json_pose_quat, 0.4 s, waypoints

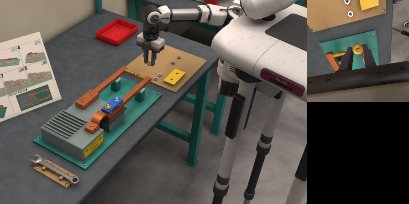R 648 13 1004, -1 1 -100, -98 -18 1, 25. Base. Camera -378 1173 2044, 50 -59 -63, -73 -68 5
{"arm": {"position": [0.648, 0.013, 1.004], "rotation": [0.001, -0.767, 0.642, 0.006], "gripper": 0.025}, "base": [0.000, 0.000, 0.000]}

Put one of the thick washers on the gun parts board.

{"arm": {"position": [0.673, -0.086, 0.986], "rotation": [0.000, -0.767, 0.642, 0.004], "gripper": 0.000}}
